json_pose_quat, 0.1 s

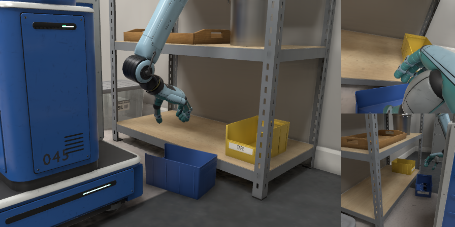R 295 441 274, -31 26 -92, 34 93 15, 60, tips 18 17 148, 25 94 149, 5 95 149, -15 95 145, -33 98 130. Camera 1119 -370 570, -69 68 -24, 70 71 2
{"arm": {"position": [0.295, 0.441, 0.274], "rotation": [0.176, -0.159, -0.966, -0.106], "gripper": 0.060, "thumb": [0.018, 0.017, 0.148], "index": [0.025, 0.094, 0.149], "middle": [0.005, 0.095, 0.149], "ring": [-0.015, 0.095, 0.145], "little": [-0.033, 0.098, 0.130]}}

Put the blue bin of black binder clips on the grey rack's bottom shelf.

{"arm": {"position": [0.309, 0.428, 0.244], "rotation": [0.150, -0.058, -0.977, -0.137]}}
